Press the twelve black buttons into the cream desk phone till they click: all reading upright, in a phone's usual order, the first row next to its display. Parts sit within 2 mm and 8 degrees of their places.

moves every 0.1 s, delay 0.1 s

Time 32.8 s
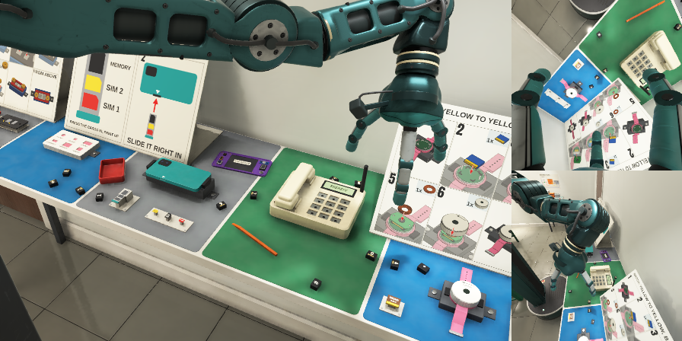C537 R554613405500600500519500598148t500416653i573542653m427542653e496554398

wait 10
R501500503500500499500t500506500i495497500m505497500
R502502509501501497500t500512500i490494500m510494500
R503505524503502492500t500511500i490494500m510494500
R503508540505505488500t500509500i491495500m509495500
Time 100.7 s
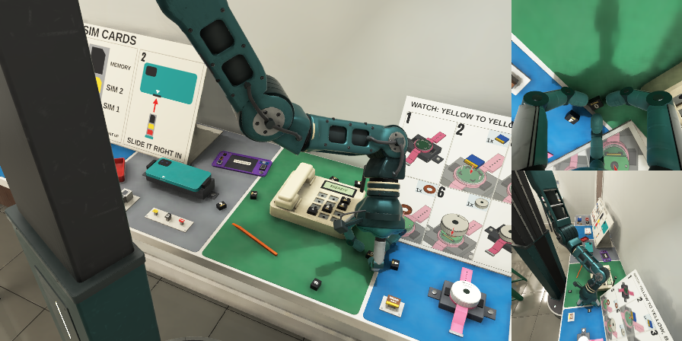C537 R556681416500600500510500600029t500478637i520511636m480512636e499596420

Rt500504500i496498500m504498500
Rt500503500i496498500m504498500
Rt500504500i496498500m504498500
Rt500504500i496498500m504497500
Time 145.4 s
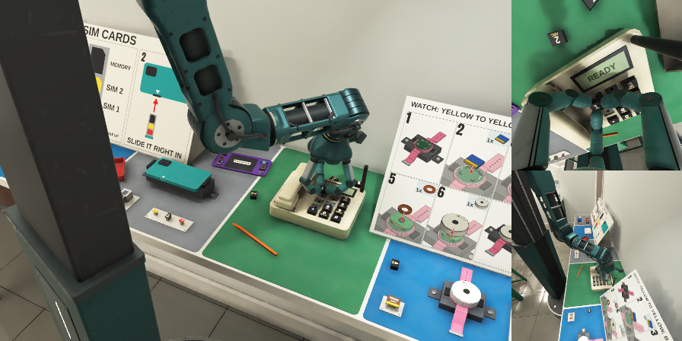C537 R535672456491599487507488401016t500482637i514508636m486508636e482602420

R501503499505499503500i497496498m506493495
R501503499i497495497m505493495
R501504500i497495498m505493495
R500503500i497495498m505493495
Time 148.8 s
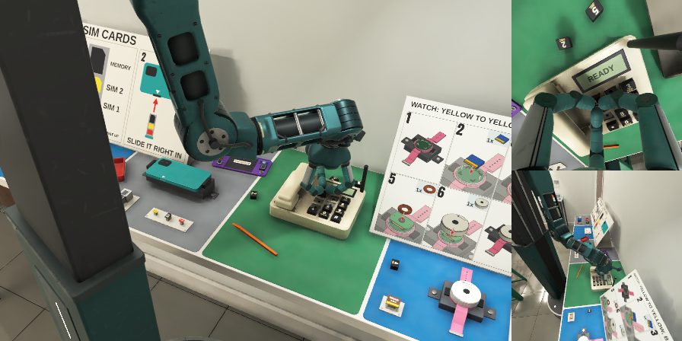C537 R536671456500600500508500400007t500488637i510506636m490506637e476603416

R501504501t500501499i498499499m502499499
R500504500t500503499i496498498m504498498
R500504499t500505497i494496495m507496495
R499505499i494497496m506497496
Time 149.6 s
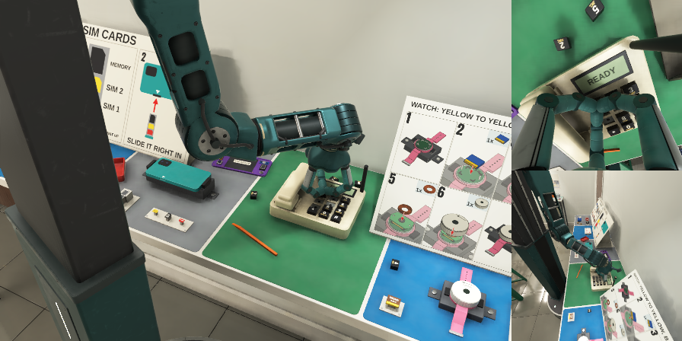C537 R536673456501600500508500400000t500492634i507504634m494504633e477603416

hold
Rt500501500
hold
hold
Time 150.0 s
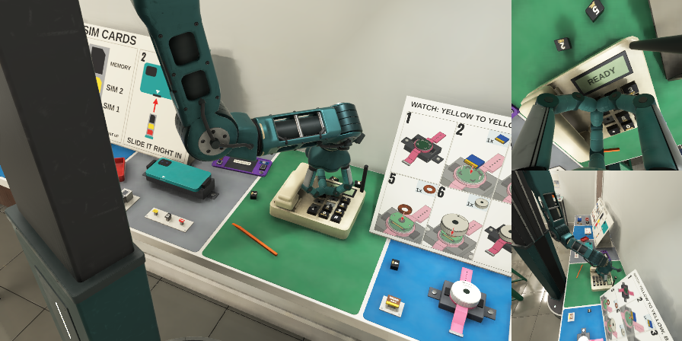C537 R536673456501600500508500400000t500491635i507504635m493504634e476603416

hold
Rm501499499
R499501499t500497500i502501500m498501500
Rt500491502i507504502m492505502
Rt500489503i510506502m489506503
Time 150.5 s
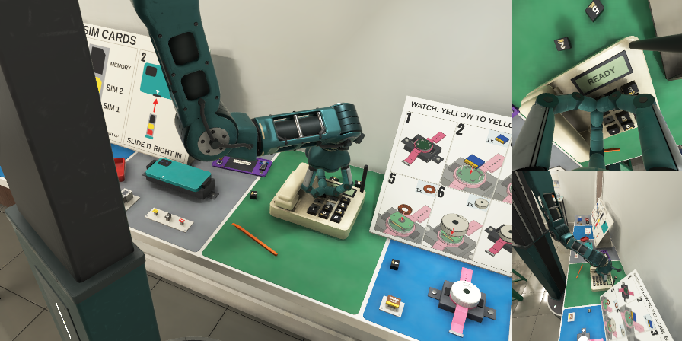C537 R536673456501600500508500400002t500490635i508504634m493504634e476603416

Rt500489502i511506502m490506502
Rt500491502i509505502m492504502
Ri504502501m494503502
Rt500499500i501500500m498501501
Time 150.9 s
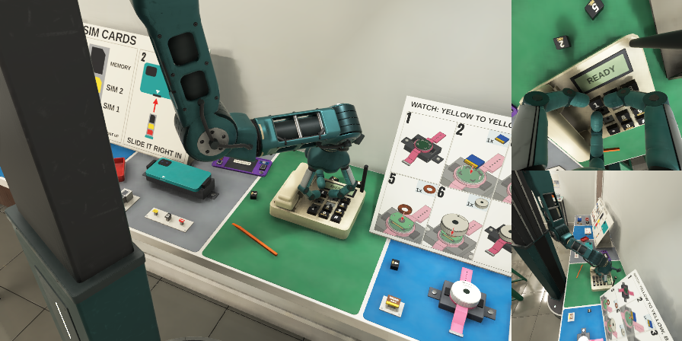C537 R536673456500600500508500400024t500479636i518510636m483510636e476603416

R500498501t500502500i499499500m501500500
R500494500
R500489498499502500500
R498484495498507501500
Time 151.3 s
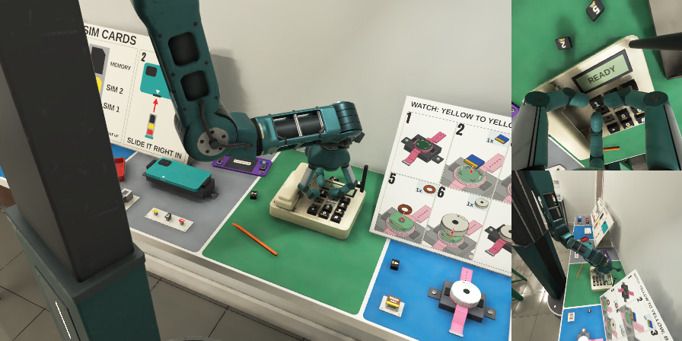C537 R536672456500600500508500400025t500479637i518510637m482511637e476603416

R497484495495514501500t500498500i502501500m498501500
R500490502492521501500
R506498516490526500500
R519501540490528499500
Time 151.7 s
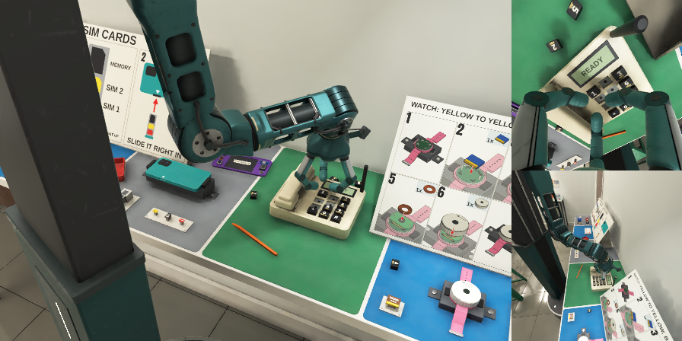C537 R536667455498600492485491402028t500477637i519511637m480511637e473604416

R526504556491525499500
R524509553493518498500
R515515537496512498500
R506521518499506499500
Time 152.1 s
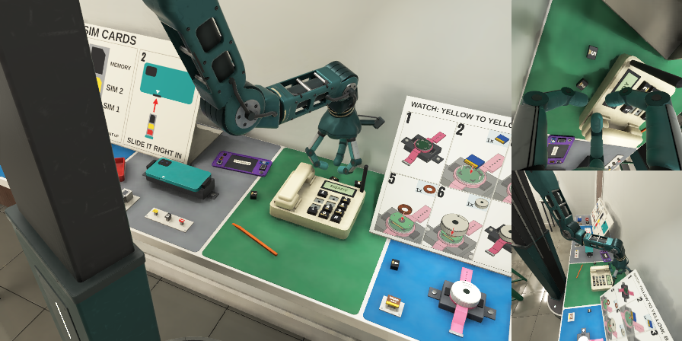C537 R545669475495598480455480413029t500477637i520511637m480511636e487599429

R500522504
R498516499
R500509499
hold
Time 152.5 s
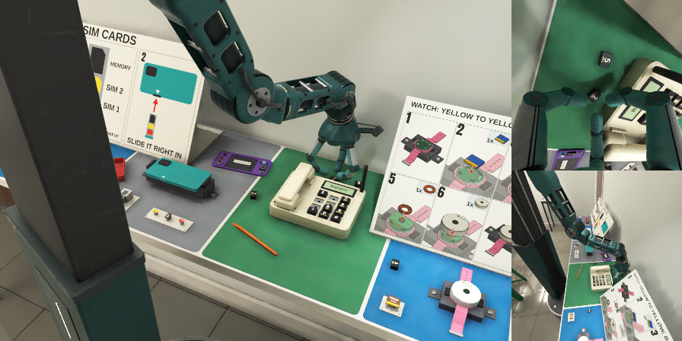C537 R545677477495598480452480415029t500477637i520511637m480512637e491596434

hold
hold
hold
hold
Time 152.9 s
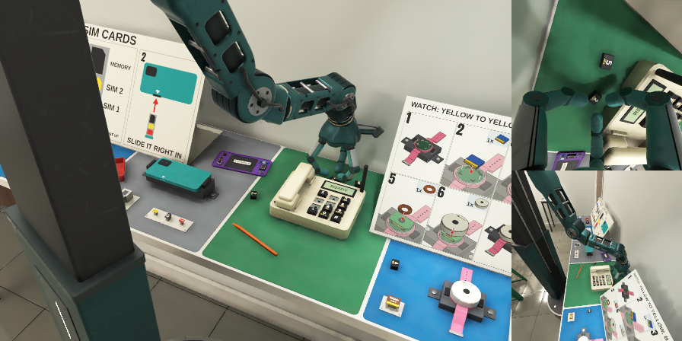C537 R546678477495598480452480414029t500477637i520511637m480512637e491596434

hold
R500502500501500501500
R501504500503500502500
R501505501505500503500
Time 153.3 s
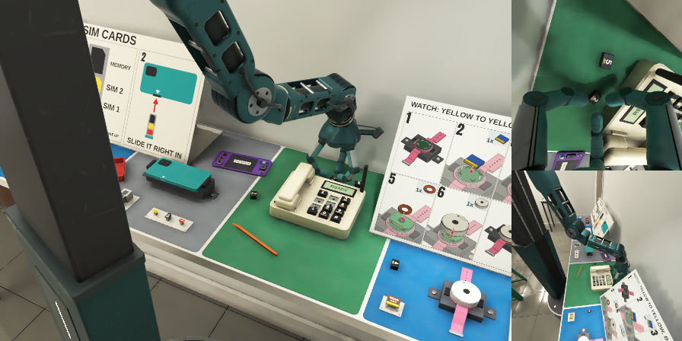C537 R546678477494598481452481414029t500477637i520511637m480512637e492596434

R501505500506500504500
R501505500505500504500
R501505500
R500505500
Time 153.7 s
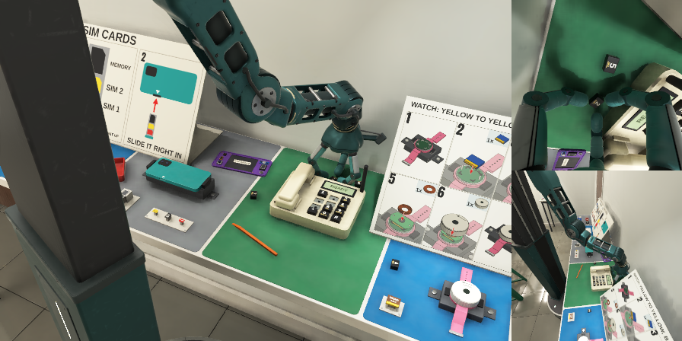C537 R546680478490599488453484413029t500477637i520511637m480512637e494596433

R500504500
R500502501
hold
hold
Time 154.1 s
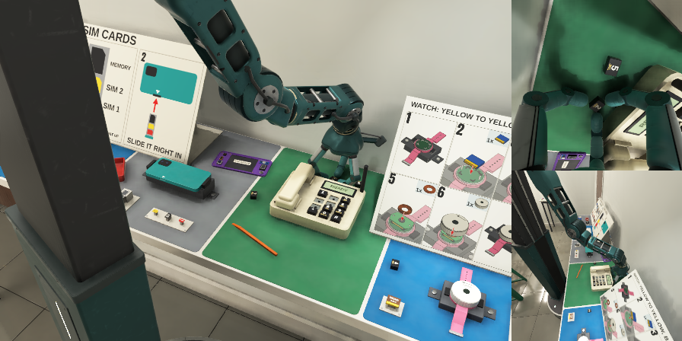C537 R546682478489599488453485413029t500477637i520511637m480512637e495595434

Rt500502500i499500500m501500500
Rt500506500i495497500m504497500
hold
R501500500t500505500i495497500m505497500
Rt500504500i495497500m505497500
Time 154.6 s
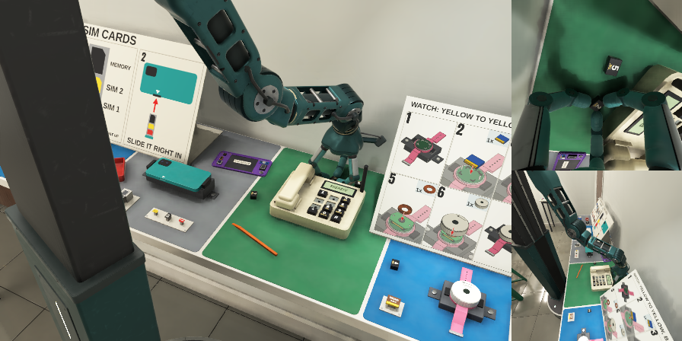C537 R546682478489599488453485413020t500482637i516509637m483510637e495595434

Rt500504500i500500499m500500499
Rt500504499i500500499m500500499
Rt500501499i497498498m503498498
Rt500502497i493496496m507496496
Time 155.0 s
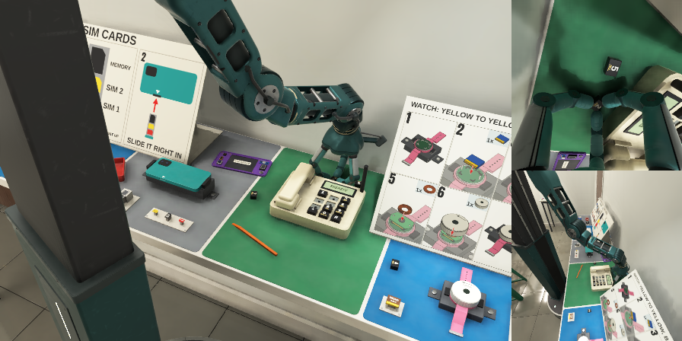C537 R546681478489599488453485413018t500486637i516509637m484510637e495595434

Rt500504496i490495495m510494495
Ri490495494m510494494
Rm509495495
hold
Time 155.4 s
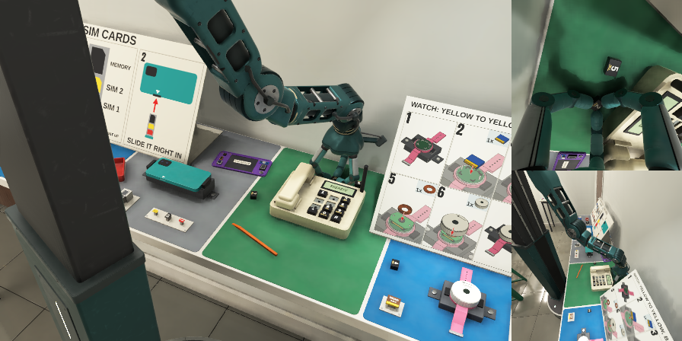C537 R546681478489599488453485413017t500485637i514508637m485509636e495595434

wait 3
R499497499
R499492499
R499481498
R497469496
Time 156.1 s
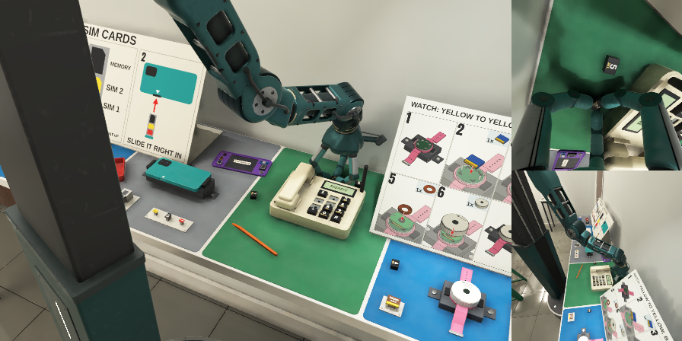C537 R546680478489599488453485413016t500485637i514508637m485509637e494596433

R493461491
R489458487
R486464484
R485474482
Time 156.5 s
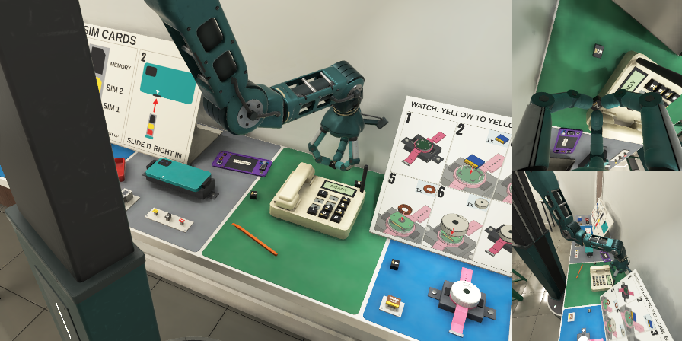C537 R543665474490599489453485413016t500485637i514508637m485509637e487599428

R485486481500499501500
R485495481500497501500
R485500480501490501500
R486501480503483501500
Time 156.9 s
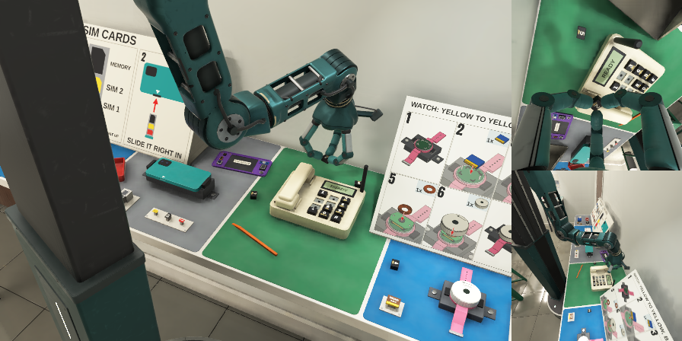C537 R537658467490599489455486412016t500485637i514508637m485509637e480602422

R487500479504473501500
R487500479505465501500
R488500479506460500500
R490500479507458497500
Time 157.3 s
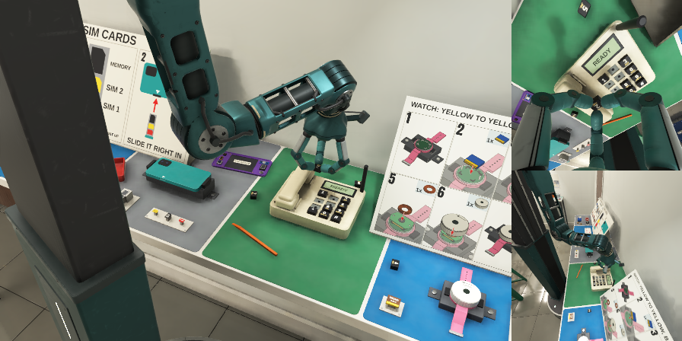C537 R531658458493599491489490401016t500485637i514508637m485509637e474603417

R492500478508456492500t500506496i492496495
R492501477508456487500
R492501476507457481500
R492501476505457477500
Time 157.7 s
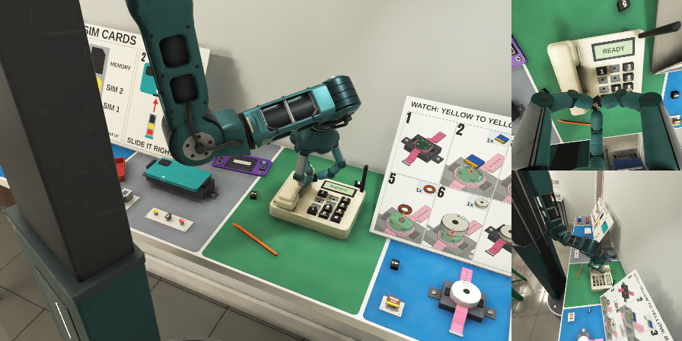C537 R528658449506600502548498412016t500485637i514508637m485509637e469604413

R493501477500457474500
R495501477496458473500
R496501476490460474500
R498500476485461477500
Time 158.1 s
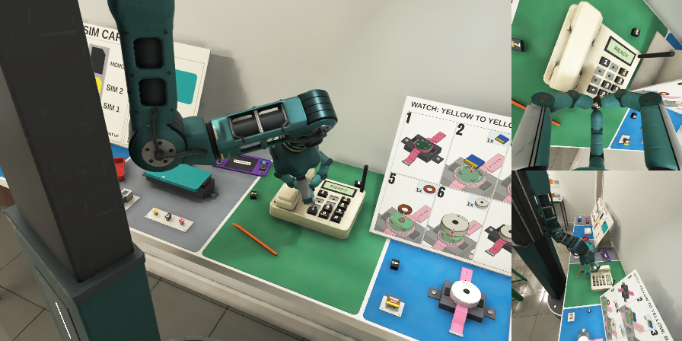C537 R525658440536592517586475455016t500485637i514508637m484509637e455604410

R500500476481462482500
R502500477478463488500
R503503477476463494500
R505508477475462498500
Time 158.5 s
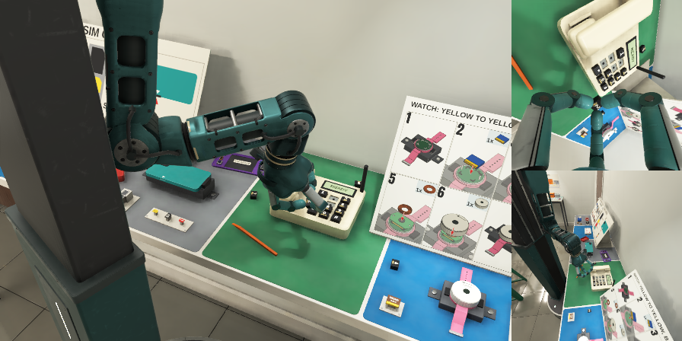C537 R525658430548585520585449514016t500485637i514508637m484509637e447603408

R507517476476461503500
R506526476479462508500
R506532478484466512500
R505534483488471514500
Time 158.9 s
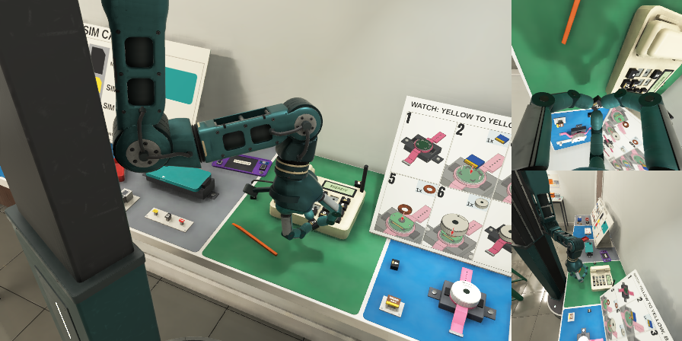C537 R526665419535592515562465570016t500485636i514508637m484509637e452603409

R504531489493480513500
R503526494496489510500
R502516497498496506500
R501508500499499503500
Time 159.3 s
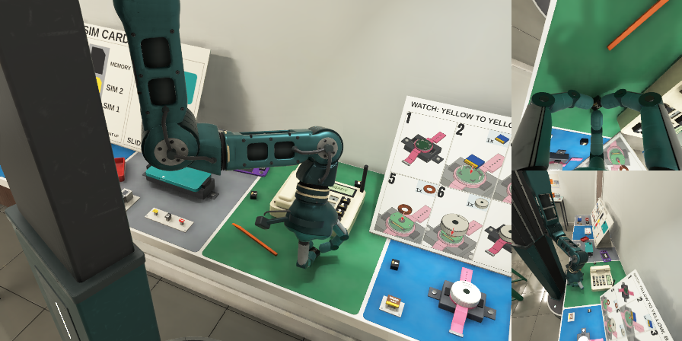C537 R527678414513598513542483589016t500485636i514508637m484509637e463604411

R500503501
Ri492497496m509494494
R500500500500500500500
Ri492497495m509494493
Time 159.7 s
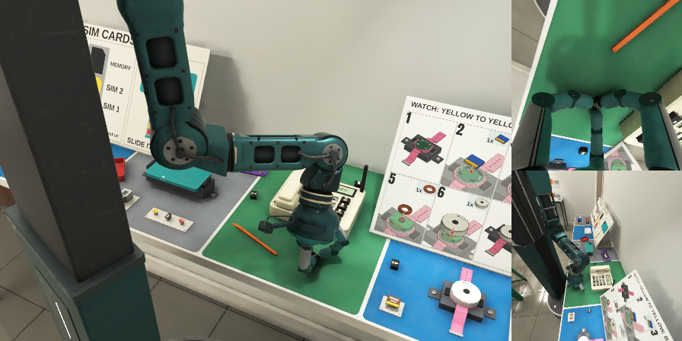C537 R527680414510599512541485590016t500485636i514508637m484509637e465604412

Ri492497495m509494494
R501501500
R501503500i492497495m509494494
R500503500i492497495m509493494
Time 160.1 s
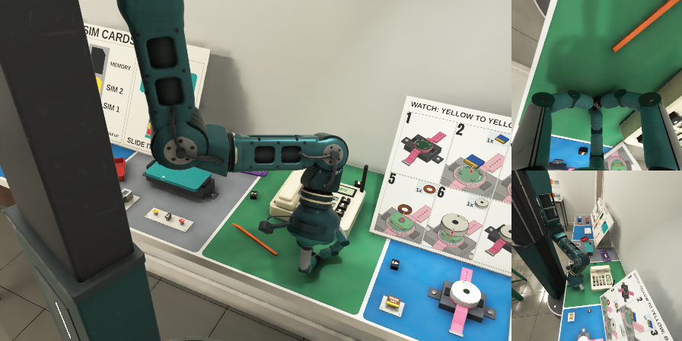C537 R527680414510599512541485590016t500485636i514508637m484509637e465604412

R500503500i492497495m509493494
R500500500i492497495m509494494
Ri492497495m509494494
Ri492497495m509493493
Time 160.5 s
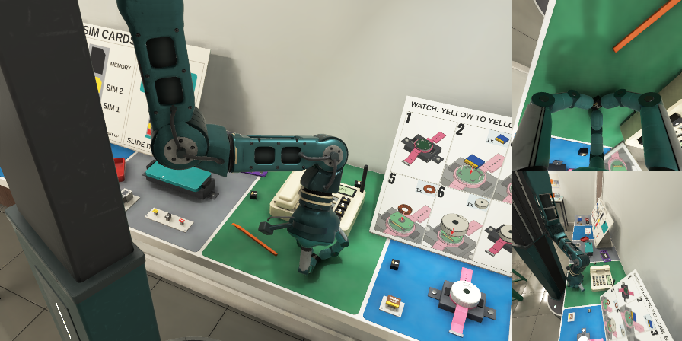C537 R527681414510599512541485590016t500485636i514508637m484509637e466604412

Ri492497495m509493493
Ri492497495m509493493
Ri492497495m509493493
Rt500504497i493498496m508495495
Rt500502499i497499499m503498498
Rt500499500i501500500m499500500
Ri501501500m499501500
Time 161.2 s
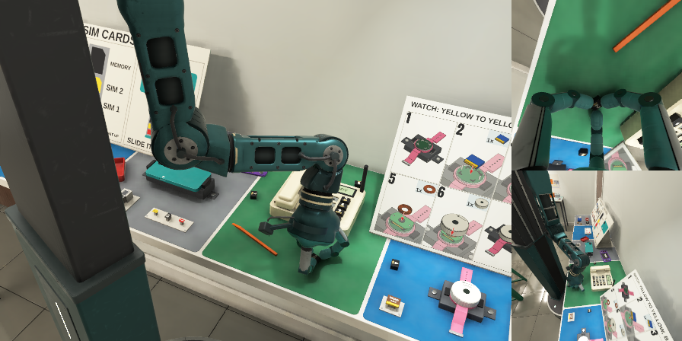C537 R527681414510599512541485590016t500485636i514508637m484509637e466604412

Rt500497500i502501500m498501500
Rt500497500i503502500m497502500
Rt500496500i504502500
Rt500497500m499500500
